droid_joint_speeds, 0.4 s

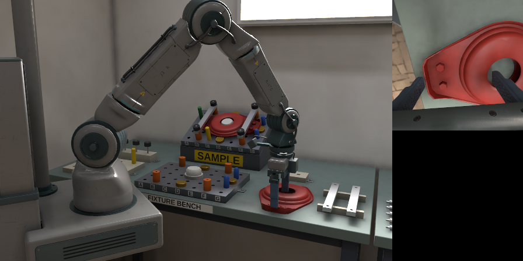R joints 27 37 20 109 -18 36 56, 544 -91 33, 3 2 -100, 80 60 4, 110. Torso joints 499. Base. Camera -140 -925 455, 44 87 -22, 90 -45 0

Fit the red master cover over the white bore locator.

[-0.01, 0.02, -0.01, 0.00, -0.01, -0.02, 0.00, 0.00, 0.000, 0.000, 0.000, 0.000]
